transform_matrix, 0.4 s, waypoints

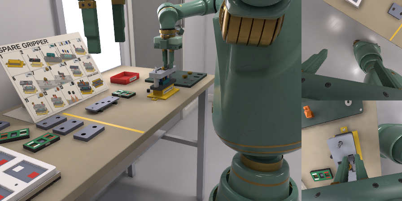R 364 -327 114, 0 -1 -100, -97 26 0, 16. L 338 334 323, 0 0 -100, 0 -100 0, 110. Base. Camera 118 826 400, 26 -90 -35, -96 -26 -4
right matrix: -0.258 -0.966 0.004 0.364 -0.966 0.258 -0.005 -0.327 0.004 -0.005 -1.000 0.114; gripper: 0.016
left matrix: 1.000 0.001 0.000 0.338 0.001 -1.000 0.000 0.334 0.000 0.000 -1.000 0.323; gripper: 0.110
base: 0.000 0.000 0.000

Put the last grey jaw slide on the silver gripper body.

right matrix: -0.258 -0.966 -0.001 0.364 -0.966 0.258 0.003 -0.327 -0.002 0.002 -1.000 0.128; gripper: 0.015
left matrix: 1.000 0.001 0.001 0.338 0.001 -1.000 0.000 0.334 0.001 0.000 -1.000 0.323
base: 0.000 0.000 0.001
